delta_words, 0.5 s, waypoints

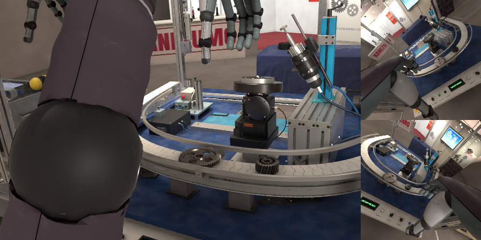R 61 103 617, -4 100 5, 53 -2 85, 94, tips 15 -12 140, 21 95 141, 4 98 141, -12 96 136, -27 99 121. L -270 62 758, 0 100 0, -49 0 -87, 114, tips 15 24 137, 21 -109 141, 4 -109 140, -13 -110 136, -28 -111 118. Camera 670, -3 35 94, 100 9 0

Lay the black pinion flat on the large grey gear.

R right 80 down 128 away 142 tipaway 11 cw 9 tipleft 8 close 4t500502500i500499500m500497500r500499500l500499500 L right 0 tipaway 0
